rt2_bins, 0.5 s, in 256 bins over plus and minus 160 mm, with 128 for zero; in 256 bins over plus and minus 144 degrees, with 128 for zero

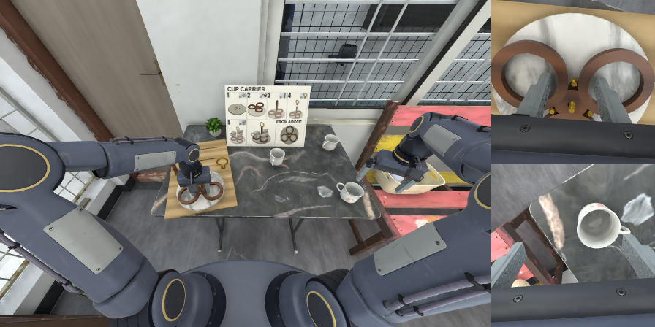R 373 -455 436, 0 0 -100, 42 91 0, 110. L 409 182 330, -1 0 -100, -19 98 0, 50. Base. Head 0 48. Camera 51 -1 897, 67 0 -75, 0 -100 0

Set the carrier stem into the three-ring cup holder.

0 128 128 128 128 128 128 0 140 142 190 128 128 128 139 128 128 128 128 128
